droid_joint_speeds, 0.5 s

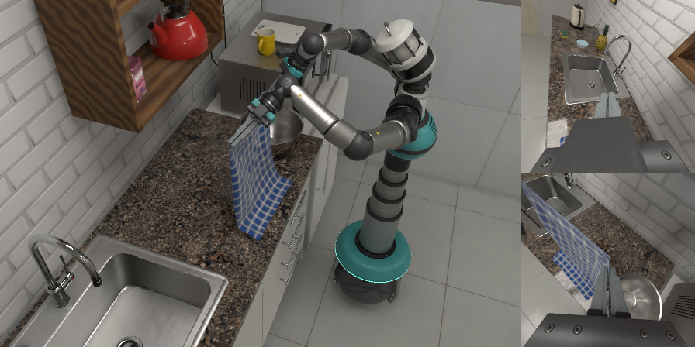R joints 125 -18 -85 47 96 -76 -150, 464 247 1290, 52 35 -78, 62 -78 7, 3. L joints 141 65 -117 86 51 -91 95, 465 544 1320, 45 74 -50, 87 -25 43, 2. Torso joints 277. Camera 8 1523 2241, 25 -67 -70, -93 -36 0

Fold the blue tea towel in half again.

[-0.18, -0.08, -0.10, -0.18, -0.16, 0.17, -0.19, 1.00, -0.26, -0.08, 0.02, -0.19, 0.00, 0.30, 0.16, 0.94, 0.000]
